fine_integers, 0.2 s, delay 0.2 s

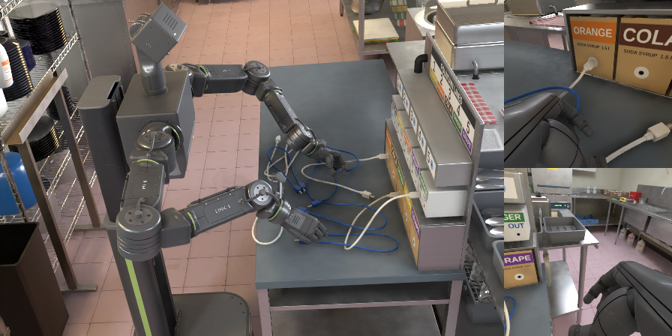R 469 -334 211, 37 44 -82, 77 -64 0, 18, tips 12 18 105, 13 60 105, 6 37 62, -8 34 55, -18 33 50. L 577 146 45, 36 -43 -83, -65 -75 12, 15, tips 12 -20 104, 13 -59 105, 5 -36 62, -8 -34 55, -18 -33 50. Base. Camera 411 -1484 1178, -6 83 -55, 100 2 -9
46863,-33446,21142,-25124,-11743,-7920,1757,1245,1841,10477,1256,6031,10525,554,3685,6198,-845,3418,5523,-1808,3282,4997,57703,14637,4507,25875,-9038,7182,1497,1228,-1983,10448,1278,-5869,10526,543,-3611,6201,-828,-3369,5529,-1815,-3311,5002,0,0,0

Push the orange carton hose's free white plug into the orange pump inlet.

46923,-33486,21122,-25121,-11738,-7918,1738,1254,1840,10475,1251,6030,10523,552,3687,6209,-844,3417,5530,-1794,3283,5005,62116,11131,5085,24584,-11408,8705,1632,1234,-1920,10449,1272,-5922,10533,535,-3613,6199,-830,-3353,5533,-1807,-3337,4927,-8,-1,1
